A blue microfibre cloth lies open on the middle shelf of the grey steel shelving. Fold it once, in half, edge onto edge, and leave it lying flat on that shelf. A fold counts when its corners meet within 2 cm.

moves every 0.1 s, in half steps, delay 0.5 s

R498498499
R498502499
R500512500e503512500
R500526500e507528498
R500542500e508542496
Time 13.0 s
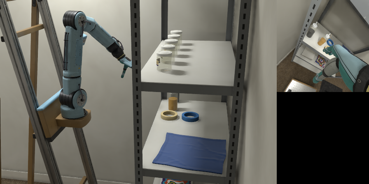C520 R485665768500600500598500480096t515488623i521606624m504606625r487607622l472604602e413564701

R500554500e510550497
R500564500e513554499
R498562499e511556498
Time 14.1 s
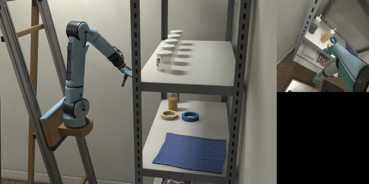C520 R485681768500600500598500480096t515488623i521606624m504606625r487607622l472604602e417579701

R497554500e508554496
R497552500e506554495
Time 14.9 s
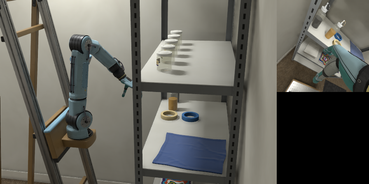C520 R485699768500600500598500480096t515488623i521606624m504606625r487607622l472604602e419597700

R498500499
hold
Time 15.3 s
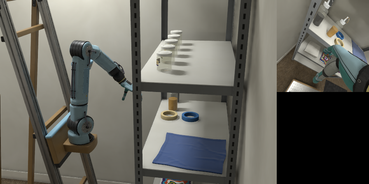C520 R485705768500600500598500480096t515488623i521606624m504606625r487607622l472604602e419604698

hold
Re498508496
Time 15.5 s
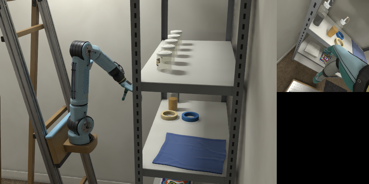C520 R485705768500600500598500480096t515488623i521606624m504606625r487607622l472604602e419604698

Re496516492
Re494522488
R500496500e491526486
R497496500e489530485
Re489536485
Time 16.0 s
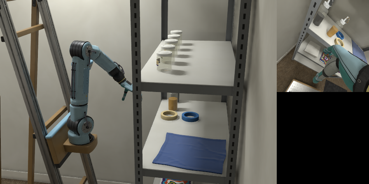C520 R485705768500600500598500480096t515488623i521606624m504606625r487607622l472604602e419604698

Re489540482
Re489546482
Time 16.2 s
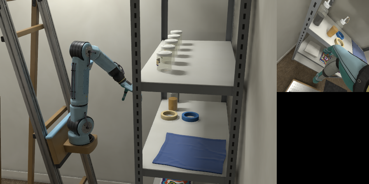C520 R485705768500600500598500480096t515488623i521606624m504606625r487607622l472604602e419605698

Re490550480
Re490552480
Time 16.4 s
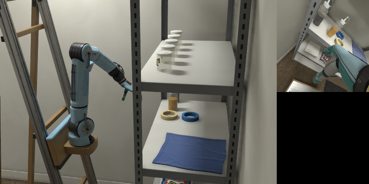C520 R485705768500600500598500480096t515488623i521606624m504606625r487607622l472604602e418607697

Re491554481
Re493554482
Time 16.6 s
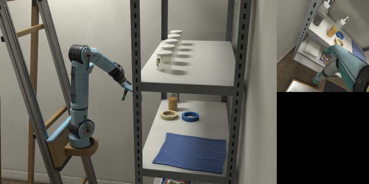C520 R485705768500600500598500480096t515488623i521606624m504606625r487607622l472604602e418609695

Re495554484
Re493554485
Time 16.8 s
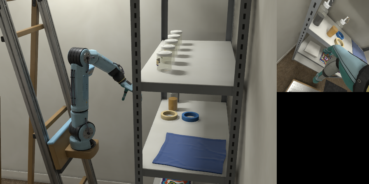C520 R485705768500600500598500480096t515488623i521606624m504606625r487607622l472604602e417613694

Re495554486
Re497554488
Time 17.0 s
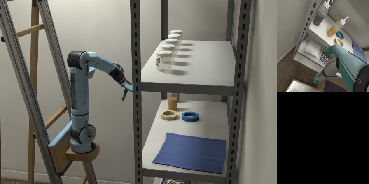C520 R485705768500600500598500480096t515488623i521606624m504606625r487607622l472604602e416617692

Re498554489
Re498554489
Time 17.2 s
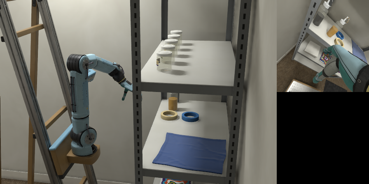C520 R485705768500600500598500479096t515488623i521606624m504606625r487607622l472604602e415622690

Re500554490
Re503554490
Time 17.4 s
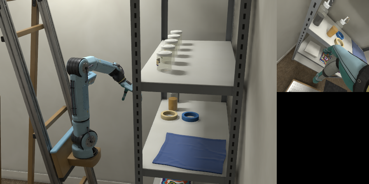C520 R485705768500600500598500480096t515488623i521606624m504606625r487607622l472604602e415626689

Re503550492
R499500502e504542495
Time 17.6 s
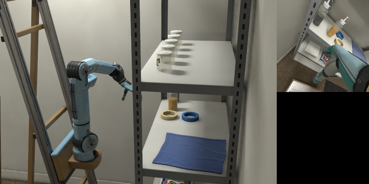C520 R485705768500600500598500480096t515488623i521606624m504606625r487607622l472604602e414631688

R500500500e502534497
Re502526497
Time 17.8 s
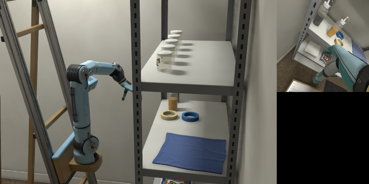C520 R485705768500600500598500480096t515488623i521606624m504606625r487607622l472604602e414635687

hold
Re501514498
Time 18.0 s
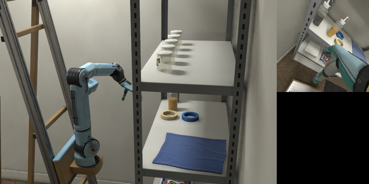C520 R485705768500600500598500480096t515488623i521606624m504606625r487607622l472604602e414640686

hold
hold
